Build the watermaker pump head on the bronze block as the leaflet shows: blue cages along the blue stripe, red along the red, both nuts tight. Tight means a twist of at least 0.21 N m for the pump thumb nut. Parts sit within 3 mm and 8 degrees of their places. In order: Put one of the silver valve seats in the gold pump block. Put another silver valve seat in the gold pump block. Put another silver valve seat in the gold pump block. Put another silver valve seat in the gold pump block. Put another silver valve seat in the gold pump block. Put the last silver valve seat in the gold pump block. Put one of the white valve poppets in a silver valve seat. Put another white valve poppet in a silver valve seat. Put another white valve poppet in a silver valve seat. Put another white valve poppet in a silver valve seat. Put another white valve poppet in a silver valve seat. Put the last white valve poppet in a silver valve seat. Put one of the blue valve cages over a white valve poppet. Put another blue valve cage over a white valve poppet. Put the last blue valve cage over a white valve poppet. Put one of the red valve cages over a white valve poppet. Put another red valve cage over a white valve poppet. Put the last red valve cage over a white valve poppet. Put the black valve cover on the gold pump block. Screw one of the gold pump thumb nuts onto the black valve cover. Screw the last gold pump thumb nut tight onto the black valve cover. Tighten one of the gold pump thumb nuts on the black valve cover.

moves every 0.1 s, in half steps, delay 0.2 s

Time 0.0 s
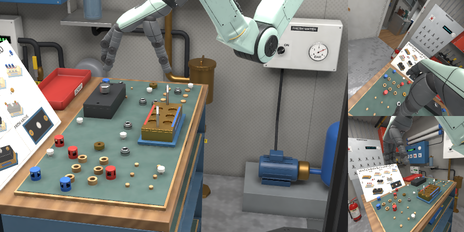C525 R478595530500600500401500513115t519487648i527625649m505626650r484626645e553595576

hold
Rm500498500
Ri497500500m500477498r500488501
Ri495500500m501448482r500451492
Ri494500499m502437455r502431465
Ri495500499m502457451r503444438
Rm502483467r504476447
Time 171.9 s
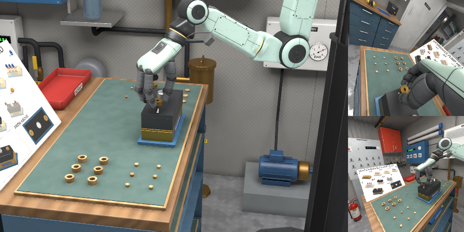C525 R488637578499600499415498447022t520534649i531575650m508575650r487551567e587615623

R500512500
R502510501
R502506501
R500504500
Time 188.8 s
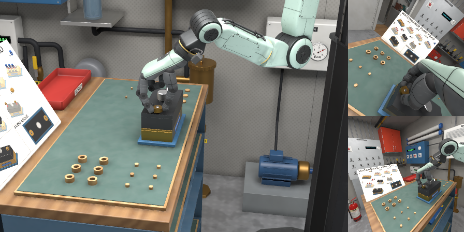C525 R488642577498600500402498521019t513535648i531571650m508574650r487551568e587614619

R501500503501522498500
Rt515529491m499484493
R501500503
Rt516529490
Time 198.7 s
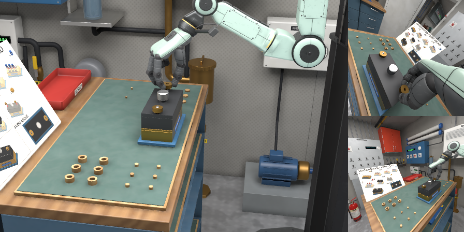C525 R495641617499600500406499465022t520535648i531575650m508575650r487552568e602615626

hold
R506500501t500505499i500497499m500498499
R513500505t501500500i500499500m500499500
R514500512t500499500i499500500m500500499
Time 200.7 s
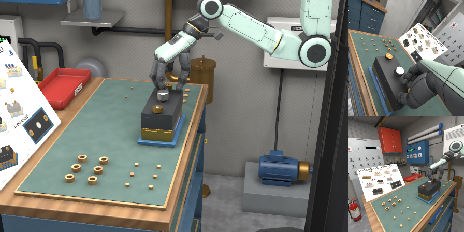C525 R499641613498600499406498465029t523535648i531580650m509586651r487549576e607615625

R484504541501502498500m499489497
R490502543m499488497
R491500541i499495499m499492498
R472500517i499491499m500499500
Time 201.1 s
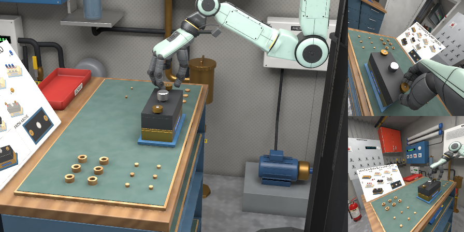C525 R496641621498600499406498465031t520533648i532587651m508579649r487549578e603615625

R455500487i499490499m500503501
R471500470
R498500467i500501500r500500501
R515500465
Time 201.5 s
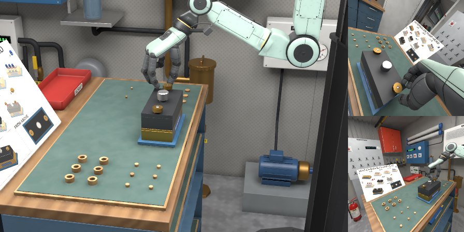C525 R490641620499600500406499466027t518532648i531578650m508579650r487549578e597615626

R519500462t506503501
R514500458t511506500
R510500457t512510500
R528502483t508512499
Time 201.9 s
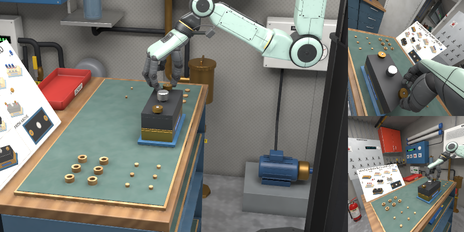C525 R493641614499600500406499465036t516525650i531580650m508579650r487549579e600615626

R547502514t501504499
R530500533t497499500
R501498535
R487502536
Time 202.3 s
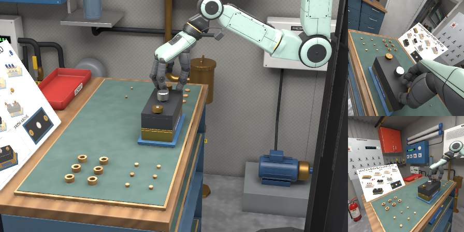C525 R499641613498600499406498465029t522534648i531580650m509586651r487549579e607615625

R485504540t499499500m499489497
R490502543m499488497
R491500541m500491497
R472500517i498491499m500499500
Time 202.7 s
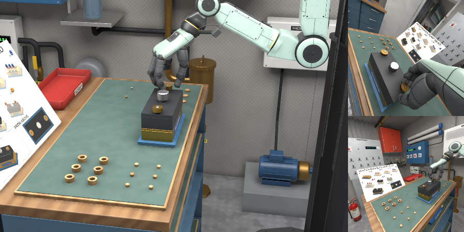C525 R496641621498600499406498465031t520533649i532587651m508579649r487549579e603615625

R454500488i498489498m500503501
R470500472i499495499m500504501
R498500467i500501500
R515500465
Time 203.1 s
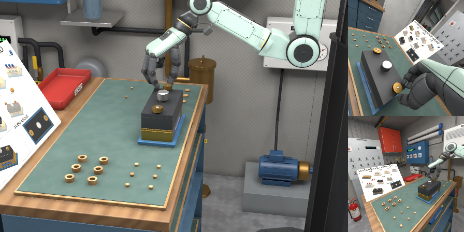C525 R490641621499600500406499466027t519532649i530577650m508579650r487549579e597615626

R519500462t506503500
R514500458t510506500
R510500457t512510499
R528502483t508512498
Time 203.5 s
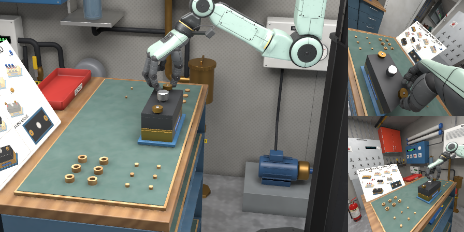C525 R493641614499600500406499465036t516525649i531579650m508580650r487549579e600615626

R547502514t502505499
R531500531t498499500
R501498535t497497501
R486502538t497498501m499493499
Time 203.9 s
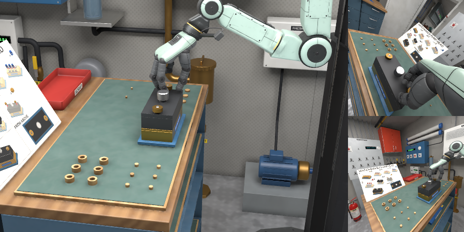C525 R499641613498600499406498465029t522535648i531579650m509586651r487549579e607615625

R485504540m499489497
R490502543t499500500m499488497
R491502541i499495499m499491497
R472502517i498491499m500499500
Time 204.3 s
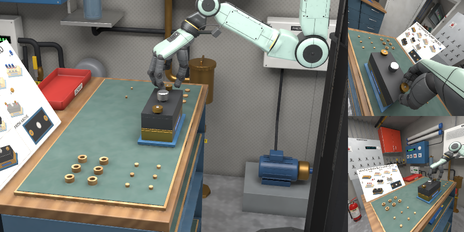C525 R496641621498600499406498465031t520533649i532587651m508579649r487549579e603615625

R454502488i498490498m500503501
R470500472
R499500465i500501500
R515498465
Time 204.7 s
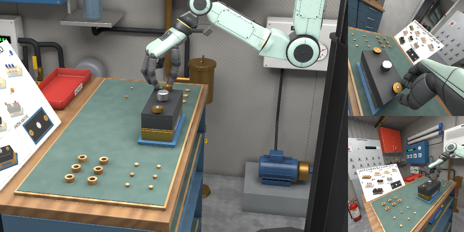C525 R490641621499600500406499466027t519532649i530577649m508579650r487549579e597615626

R519498462t507502500
R514500458t511506500i501501500
R510500457t512510499
R528502483t508512498
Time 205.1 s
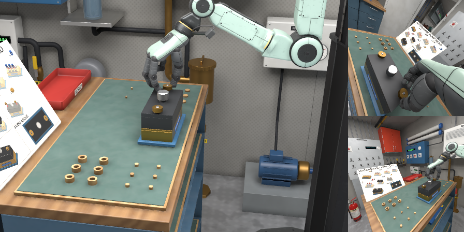C525 R493641614499600500406499465036t517525649i530579650m508579650r487549579e600615626

R547502514t501504499
R531500531t497499500
R501498535
R486502538
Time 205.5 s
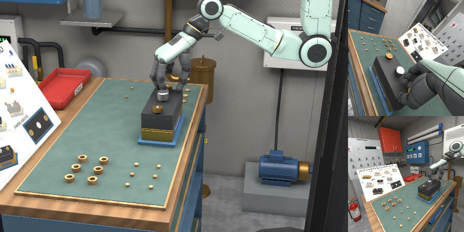C525 R499641613498600499406498465029t522535648i531580650m509586651r487549579e607615625

R484504541t499499501m499489497
R490502543m499488497
R491500541m500492497
R472500517i497491499m500499500
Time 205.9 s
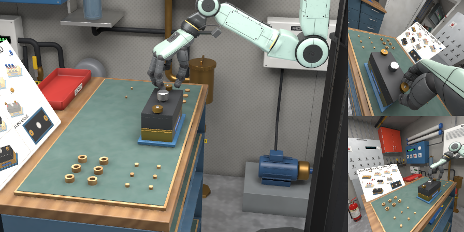C525 R496641621499600499406498465031t520533649i533587651m508579649r487549579e604615625

R453500486i498489499m500503501
R470500472i499495499
R500500468i501500500
R515498465i500502500
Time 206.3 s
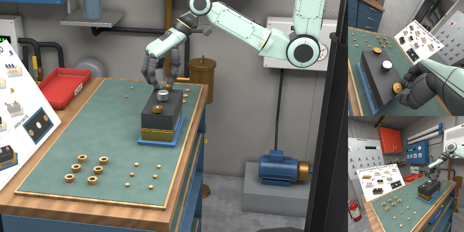C525 R490641621499600500406499466027t519532649i530577650m508579650r487549579e597615626

R519500462i500502500m500501500
R514500458t510506499
R508500456t511510499
R513502477t508512498
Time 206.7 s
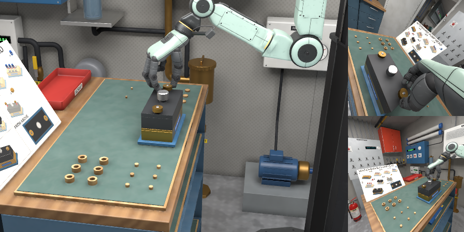C525 R493641614499600500406499465036t516525650i530579650m508580650r487549579e600615626

R524502502t502505499
R519498511t498499500
Rt496497500
Rt497497500
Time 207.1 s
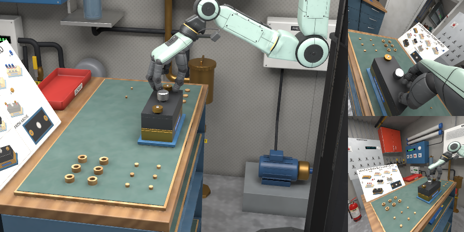C525 R497641611499600500406499465026t522535648i530579650m508580650r487549579e605615626

hold
R498502499
hold
hold
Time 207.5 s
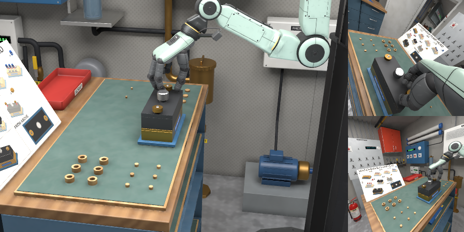C525 R496641611499600500406499465029t519532648i530579650m508580650r487549579e605615626

R501500503
hold
hold
hold
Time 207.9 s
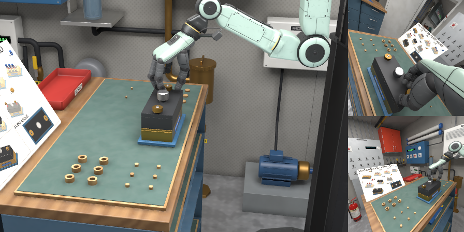C525 R497641612499600499406499465029t519532648i530579650m508580650r487549579e605615626

R502500501
R510500503
R521500507
R518502517
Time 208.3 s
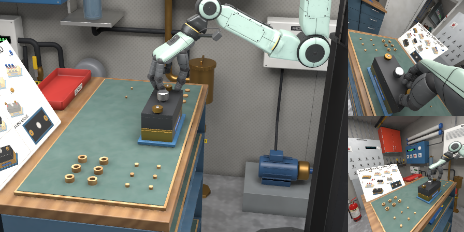C525 R497642612499600500406499466029t519532648i530579650m508580650r487549579e605615626

R502502526t500500501
R490502535m500493499
R487502541m499490498
R490502543m499488497
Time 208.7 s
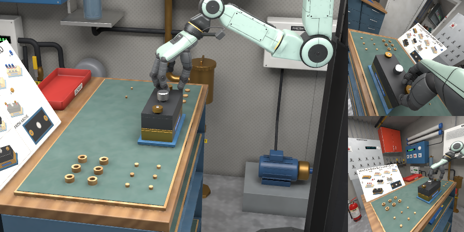C525 R498641616498600499406498465033t519532649i530579650m509588652r487549579e606615625

R495502543m499489497
R483502527i498491499m500495499
R460502498i498489499m500502501
R459500480i499491499m500504501
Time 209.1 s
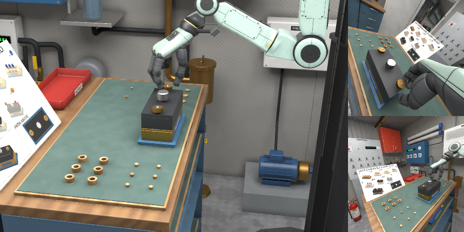C525 R495642623498600499406498465029t519532649i531584651m508575649r487549579e602615625

R487500470i500499500
R509500466i501502500m500502500
R518500464i501503500
R517500461t508504500
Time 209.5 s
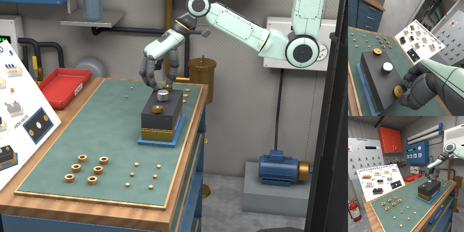C525 R490642618499600500406499466030t513529649i530578650m508579650r487549579e598615626

R509500455t511508499
R517500468t510511498
R541502500t505511498
R542502523t499502500
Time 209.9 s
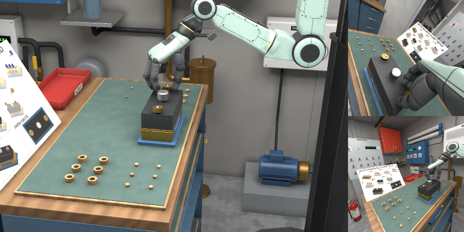C525 R494642611499600500406499465028t522532648i531579650m508580650r487549579e602615626

R516498534t497498501
R491500536t497497501
R483504539m499489497
R488504542t499499500m499487497
